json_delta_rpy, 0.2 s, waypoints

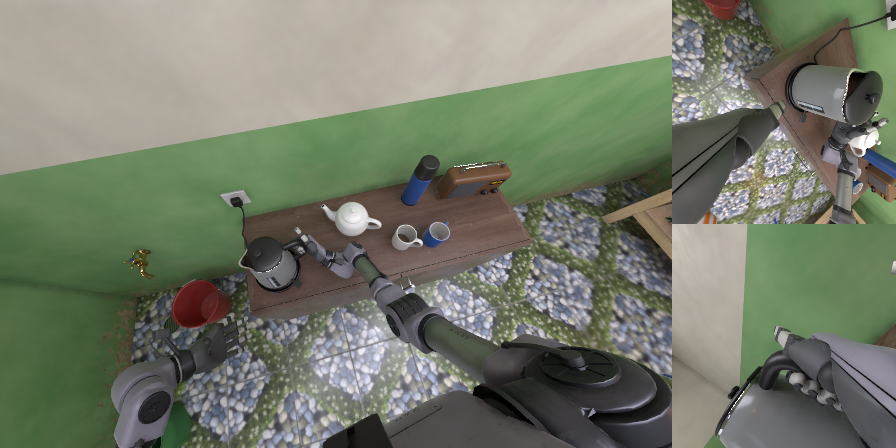R 496 40 970, 7 96 28, 99 -11 13, 0, tips 65 95 80, 21 37 71, 5 37 68, -11 34 60, -26 33 54. L 299 189 1055, 0 -99 -15, -24 -14 96, 28, tips 56 -104 74, 30 -140 101, 5 -153 102, -20 -144 98, -45 -123 84. Base. Head -23 66. Camera 215 -23 1703, 38 -16 -91, -39 -92 0

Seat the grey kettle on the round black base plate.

{"right": {"position": {"x": -3.4, "y": -0.9, "z": -3.4}, "rotation": {"roll": 0.3, "pitch": 0.5, "yaw": 0.4}, "thumb": {"thumb_x": -2.5, "thumb_y": 2.5, "thumb_z": -2.0}, "index": {"index_x": 1.0, "index_y": 15.5, "index_z": 29.0}, "middle": {"middle_x": 0.0, "middle_y": 6.5, "middle_z": 20.5}, "ring": {"ring_x": 0.0, "ring_y": 2.5, "ring_z": 10.0}, "little": {"little_x": -0.5, "little_y": 2.1, "little_z": 1.7}}, "left": {"position": {"x": -0.3, "y": 0.1, "z": 0.0}, "index": {"index_x": 0.8, "index_y": -2.2, "index_z": -3.1}, "middle": {"middle_x": 0.0, "middle_y": 0.1, "middle_z": 0.1}, "ring": {"ring_x": -0.1, "ring_y": -0.3, "ring_z": -0.7}, "little": {"little_x": 0.2, "little_y": -0.2, "little_z": 0.0}}, "base": {"forward": 0.0, "left": -0.1, "turn_left": 0.0}}
